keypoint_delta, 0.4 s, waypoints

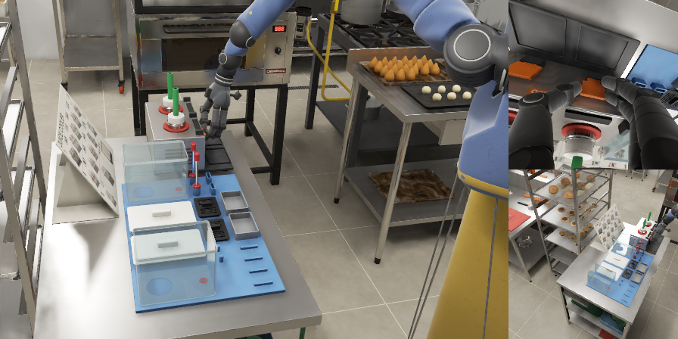R -110 874 1712, -26 96 -10, 45 3 -89, 37, tips 0 -31 176, 15 23 177, -15 32 178. Base. Camera 1000, 3 51 86, 100 -6 0

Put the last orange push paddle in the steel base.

R500509500507500486494500512t500506498i500501500m500490498 B500500500
